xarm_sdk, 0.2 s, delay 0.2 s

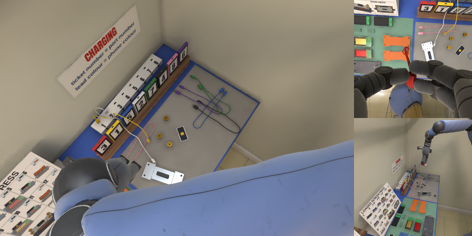R 561 -680 1303, 9 -10 -99, -73 -68 0, 2, tips 0 -17 160, 15 4 160, -15 12 160. Base. Camera 427 -610 1880, -8 -35 -94, -98 19 1
arm.set_servo_cartesian([561.3, -680.5, 1302.8, 180.0, -7.8, -47.1])
arm.set_gripper_position(14)
arm.move_thumb(0.0, -17.1, 160.2)
arm.move_index(15.2, 3.6, 160.4)
arm.move_middle(-15.2, 12.1, 159.8)
base.move(0.0, 0.0, 0.0)

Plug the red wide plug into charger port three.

arm.set_servo_cartesian([559.9, -680.8, 1303.0, 180.0, -7.8, -47.1])
arm.set_gripper_position(0)
arm.move_thumb(0.0, -7.1, 153.9)
arm.move_index(15.2, -2.2, 156.9)
arm.move_middle(-15.2, 6.1, 157.5)
